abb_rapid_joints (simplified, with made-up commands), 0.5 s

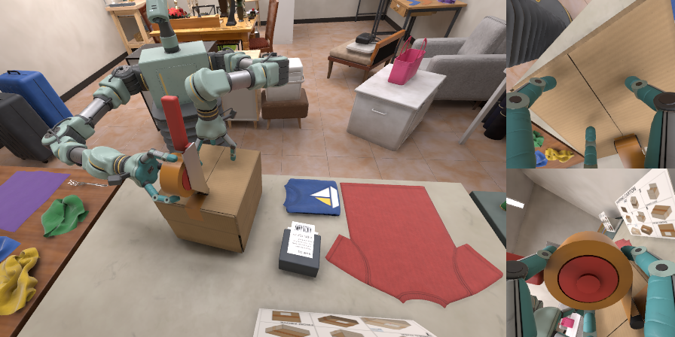R joints 79 36 -75 86 -47 16 -58, 677 -18 1156, 50 86 0, -4 2 -100, 99, tips 0 -60 146, 50 26 147, -50 27 146. L joints 102 23 -85 89 -118 119 86, 513 77 1064, -2 -6 -100, 52 85 -6, 109, tips 0 63 147, 54 -31 146, -54 -31 147. Torso joints 354. Base. Camera 1108 90 1561, -69 13 -71, 25 96 -7
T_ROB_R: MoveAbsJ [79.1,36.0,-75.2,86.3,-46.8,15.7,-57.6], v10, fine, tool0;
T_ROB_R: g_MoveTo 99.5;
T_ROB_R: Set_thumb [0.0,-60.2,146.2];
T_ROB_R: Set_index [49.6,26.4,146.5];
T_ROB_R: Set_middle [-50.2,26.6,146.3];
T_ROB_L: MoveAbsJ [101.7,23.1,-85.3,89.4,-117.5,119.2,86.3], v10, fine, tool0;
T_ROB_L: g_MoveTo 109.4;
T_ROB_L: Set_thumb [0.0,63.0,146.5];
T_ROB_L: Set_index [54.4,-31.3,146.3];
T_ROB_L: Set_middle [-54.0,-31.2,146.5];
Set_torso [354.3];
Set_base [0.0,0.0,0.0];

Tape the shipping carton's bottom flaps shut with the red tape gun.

T_ROB_R: MoveAbsJ [78.8,36.0,-74.9,86.4,-46.9,15.7,-58.1], v10, fine, tool0;
T_ROB_R: g_MoveTo 84.6;
T_ROB_R: Set_thumb [1.0,-27.7,142.5];
T_ROB_R: Set_index [17.6,-1.6,136.5];
T_ROB_R: Set_middle [-18.2,6.6,139.3];
T_ROB_L: MoveAbsJ [97.1,29.6,-75.9,85.8,-110.8,115.6,88.0], v80, fine, tool0;
T_ROB_L: g_MoveTo 110.7;
T_ROB_L: Set_thumb [0.0,63.6,146.5];
T_ROB_L: Set_index [55.1,-32.0,146.2];
T_ROB_L: Set_middle [-54.5,-31.4,146.5];
